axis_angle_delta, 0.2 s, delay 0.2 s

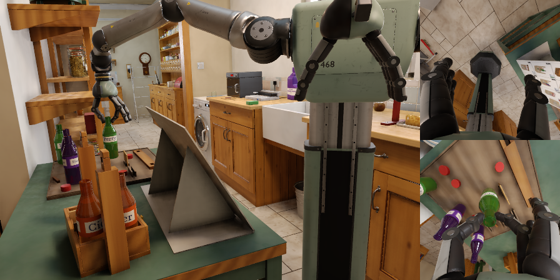R 43 -851 1047, 1 0 -100, -27 96 0, 16, tips 0 -19 144, 23 78 145, 0 15 146, -23 79 145. L 484 -41 1176, 0 0 -100, 0 -100 0, 126, tips 0 76 145, 23 -74 147, 0 -74 147, -23 -74 147. Base. Camera 1054 -96 1227, -92 -31 -23, -31 95 -5

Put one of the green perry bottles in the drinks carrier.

right position: 0.6 0.2 0.3; gripper: 0.1; thumb: 0.0 1.8 -0.8; index: 0.0 0.0 0.0; middle: 0.0 -2.6 -1.3; ring: 0.0 0.0 0.0
left position: 0.0 0.0 0.0
base: 0.0 0.0 0.0
